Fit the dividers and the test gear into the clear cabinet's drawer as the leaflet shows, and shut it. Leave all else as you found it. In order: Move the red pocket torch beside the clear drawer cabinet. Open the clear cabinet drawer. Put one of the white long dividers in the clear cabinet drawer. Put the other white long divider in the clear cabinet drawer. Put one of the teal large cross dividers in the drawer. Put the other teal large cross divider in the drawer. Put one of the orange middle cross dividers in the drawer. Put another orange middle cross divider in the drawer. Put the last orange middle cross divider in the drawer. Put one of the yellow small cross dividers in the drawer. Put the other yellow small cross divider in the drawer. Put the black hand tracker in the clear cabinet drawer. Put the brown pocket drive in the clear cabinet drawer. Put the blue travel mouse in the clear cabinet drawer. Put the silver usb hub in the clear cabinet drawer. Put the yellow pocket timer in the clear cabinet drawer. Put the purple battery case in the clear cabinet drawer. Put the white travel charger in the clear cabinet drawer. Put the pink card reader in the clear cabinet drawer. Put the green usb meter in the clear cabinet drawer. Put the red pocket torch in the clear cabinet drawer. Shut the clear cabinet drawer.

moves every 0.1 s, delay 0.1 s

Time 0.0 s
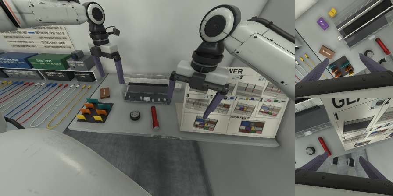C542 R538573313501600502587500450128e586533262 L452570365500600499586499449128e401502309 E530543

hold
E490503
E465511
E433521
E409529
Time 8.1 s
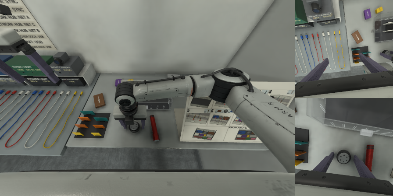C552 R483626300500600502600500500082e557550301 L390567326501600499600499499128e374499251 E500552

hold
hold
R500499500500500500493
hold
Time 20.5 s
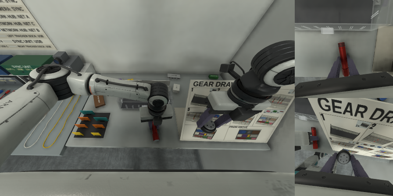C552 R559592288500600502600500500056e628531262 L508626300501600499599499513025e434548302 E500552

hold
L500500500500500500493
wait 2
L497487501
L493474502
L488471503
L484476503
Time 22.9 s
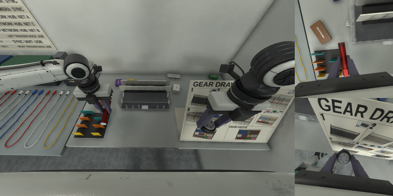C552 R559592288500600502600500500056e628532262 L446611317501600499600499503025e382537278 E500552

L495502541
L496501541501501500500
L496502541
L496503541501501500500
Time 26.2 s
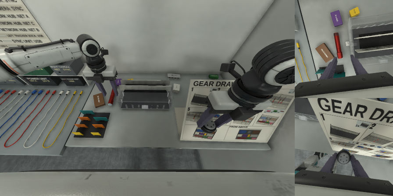C552 R559591288500600502600500500056e628531262 L449605339501600500600499500056e393534288 E500552

L529486467
L535492474
L540497482e524496516
L545501488
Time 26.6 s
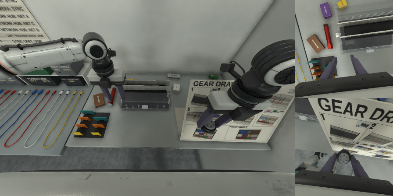C552 R559591288500600502600500500056e628531262 L463600326501600500600499499056e395532290 E500552

L548503491
L548507494
L546511496
L542518499500501500500
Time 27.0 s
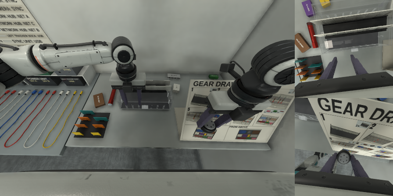C552 R559591288500600502600500500056e628531262 L484602322501600499600499499056e410533298 E500552

L536522501500502500500e534509509
L522514502
L507504501
hold
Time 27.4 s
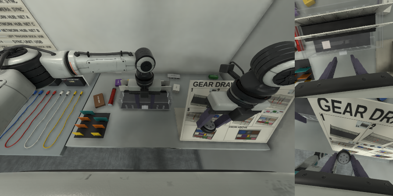C552 R558592288500600502600500500056e628532262 L496609322500600499600500498056e425537302 E500552

L499500500
hold
hold
L500507503
L499515505
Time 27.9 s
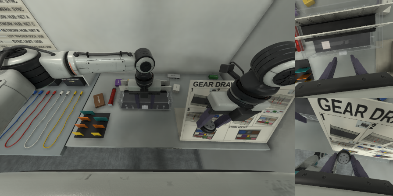C552 R559592288500600502600500500056e628532262 L496609322501600499600499498056e424537302 E500552

L499517506
L500515505
L500512504
L500510501
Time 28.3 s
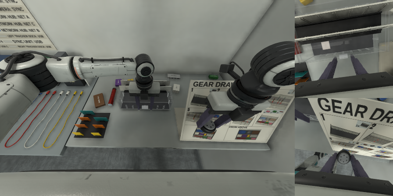C552 R559592288500600502600500500056e628532262 L496616324501600499600499498056e425540302 E500552

L500509500
L500507500
L499504500
hold
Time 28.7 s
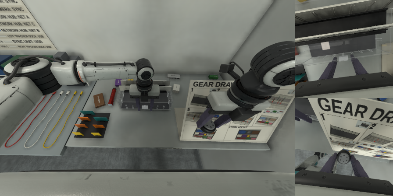C552 R559592288500600502600500500056e628532262 L496620325500600499600499498056e426543302 E500552

hold
L500500500500500500496
hold
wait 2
L501500500500500500496
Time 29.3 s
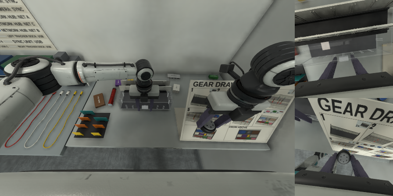C552 R559592288500600502600500500056e628532262 L496620325501600499600499498052e425543302 E500552

hold
L500500500500500500496
hold
L500500500500500500496
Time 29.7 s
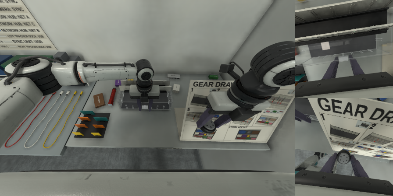C552 R559592288500600502600500500056e628532262 L496620325501600499600499498044e426543302 E500552

L500500500
L500500500500500500496
hold
L500500500500500499496
